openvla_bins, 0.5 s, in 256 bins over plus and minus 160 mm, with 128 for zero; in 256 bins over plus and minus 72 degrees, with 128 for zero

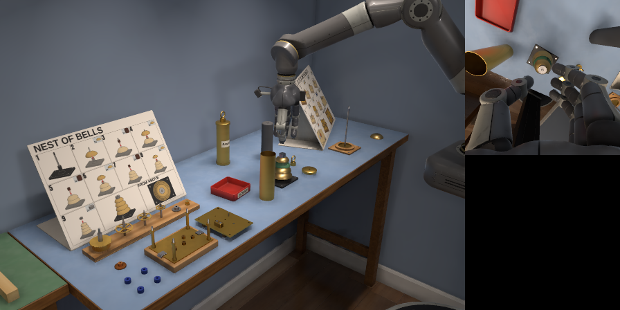R 174 -72 1513, 0 92 39, 27 -38 89, 33, tips 0 -29 176, 30 27 178, 0 27 178, -30 27 178. Camera 701, 0 -92 -39

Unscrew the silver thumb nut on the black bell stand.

128 165 144 128 144 135 56 128 128 128 128 128 128 128 128 128 128 128 128
